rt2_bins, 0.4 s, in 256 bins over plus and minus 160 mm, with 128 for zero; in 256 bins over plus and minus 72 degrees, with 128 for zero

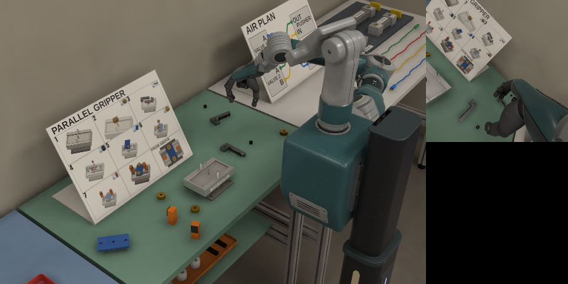R 472 -229 192, 0 0 -100, 97 23 0, 59, tips 15 9 124, 24 81 126, 6 85 125, -10 40 67, -21 39 60. Base. Camera -443 1046 1162, 51 -63 -59, -78 -63 0

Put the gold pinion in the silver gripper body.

0 108 74 86 127 127 163 139 128 130 128 128 126 128 128 124 128 128 128 128 128 128 128 128 128 128
